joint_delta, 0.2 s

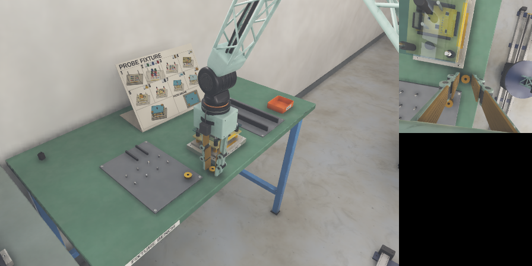R joints 5 44 109 0 26 -98, 762 -67 29, 0 0 -100, -100 -6 0, 40. Torso joints 155. Base. Camera 277 534 710, 55 -60 -57, -73 -68 1

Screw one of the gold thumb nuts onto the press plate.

R500500502500496500473 B500500500
